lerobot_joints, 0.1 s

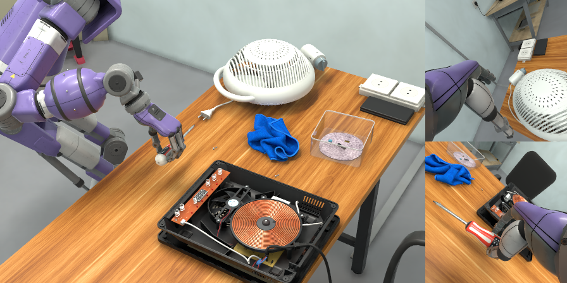R joints -25 31 57 141 41 -72 29, 250 -466 98, -1 -4 -100, 84 -54 1, 26, tips 16 24 125, 21 65 126, 4 65 125, -12 62 122. L joints 101 4 -45 96 29 -115 52, 564 -24 300, 0 0 -100, -100 0 0, 96, tips 15 12 123, 21 -106 124, 4 -106 125, -13 -107 122. Torso joints 380. Camera 162 -1713 1115, 12 77 -62, 98 -19 -4
{"right_j1.pos": -25.1, "right_j2.pos": 30.9, "right_j3.pos": 56.8, "right_j4.pos": 141.1, "right_j5.pos": 41.0, "right_j6.pos": -72.5, "right_j7.pos": 29.3, "right_grip.pos": 27, "right_thumb_x.pos": 15.7, "right_thumb_y.pos": 24.0, "right_thumb_z.pos": 124.6, "right_index_x.pos": 20.8, "right_index_y.pos": 64.7, "right_index_z.pos": 126.0, "right_middle_x.pos": 3.9, "right_middle_y.pos": 64.5, "right_middle_z.pos": 124.9, "right_ring_x.pos": -12.2, "right_ring_y.pos": 62.0, "right_ring_z.pos": 122.2, "left_j1.pos": 100.9, "left_j2.pos": 4.4, "left_j3.pos": -45.3, "left_j4.pos": 95.7, "left_j5.pos": 29.1, "left_j6.pos": -115.2, "left_j7.pos": 51.9, "left_grip.pos": 100, "left_thumb_x.pos": 15.0, "left_thumb_y.pos": 12.0, "left_thumb_z.pos": 123.1, "left_index_x.pos": 21.1, "left_index_y.pos": -105.7, "left_index_z.pos": 124.2, "left_middle_x.pos": 4.0, "left_middle_y.pos": -106.2, "left_middle_z.pos": 125.3, "left_ring_x.pos": -12.5, "left_ring_y.pos": -106.9, "left_ring_z.pos": 121.5, "t1.pos": 379.8}

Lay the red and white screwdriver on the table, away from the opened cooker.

{"right_j1.pos": -25.2, "right_j2.pos": 27.3, "right_j3.pos": 50.7, "right_j4.pos": 141.3, "right_j5.pos": 35.9, "right_j6.pos": -69.2, "right_j7.pos": 28.8, "right_grip.pos": 11, "right_thumb_x.pos": 15.1, "right_thumb_y.pos": 39.4, "right_thumb_z.pos": 121.2, "right_index_x.pos": 20.4, "right_index_y.pos": 54.1, "right_index_z.pos": 123.1, "right_middle_x.pos": 4.1, "right_middle_y.pos": 61.3, "right_middle_z.pos": 124.3, "right_ring_x.pos": -11.8, "right_ring_y.pos": 58.5, "right_ring_z.pos": 121.2, "left_j1.pos": 100.9, "left_j2.pos": 4.4, "left_j3.pos": -45.3, "left_j4.pos": 95.7, "left_j5.pos": 29.1, "left_j6.pos": -115.2, "left_j7.pos": 51.9, "left_grip.pos": 100, "left_thumb_x.pos": 15.0, "left_thumb_y.pos": 12.0, "left_thumb_z.pos": 123.1, "left_index_x.pos": 21.1, "left_index_y.pos": -105.7, "left_index_z.pos": 124.2, "left_middle_x.pos": 4.0, "left_middle_y.pos": -106.2, "left_middle_z.pos": 125.3, "left_ring_x.pos": -12.5, "left_ring_y.pos": -106.9, "left_ring_z.pos": 121.5, "t1.pos": 379.8}
